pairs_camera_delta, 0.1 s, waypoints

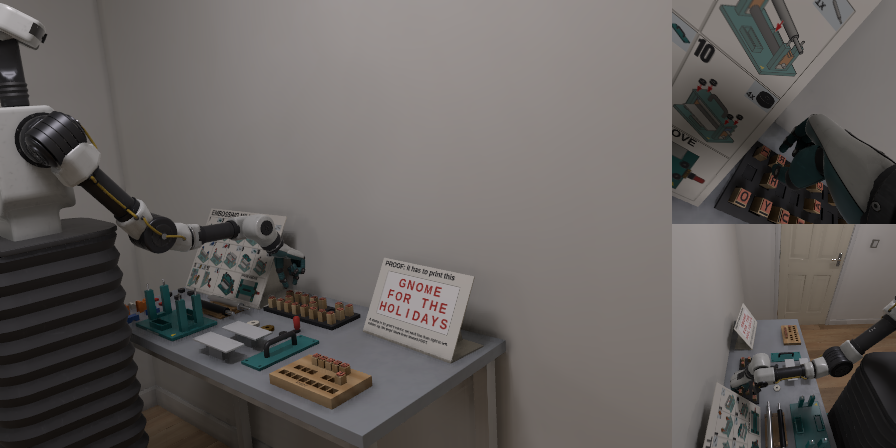R -140 180 1814, 10 98 18, 70 -20 69, 10, tips 15 29 125, 16 64 125, 6 44 75, -10 40 66, -21 39 59. Base. Camera 595, -8 -98 -20

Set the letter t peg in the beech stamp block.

position x=-4 y=+3 z=+14 rotation rx=+0.9 ry=-0.2 rz=+0.5 grip=+1 thumb thumb_x=+0 thumb_y=+0 thumb_z=+0 index index_x=+0 index_y=+0 index_z=+0 middle middle_x=+0 middle_y=+0 middle_z=+0 ring ring_x=+0 ring_y=+0 ring_z=+0 little little_x=+0 little_y=+0 little_z=+0 | base forward=+0 left=+0 turn_left=+0.0
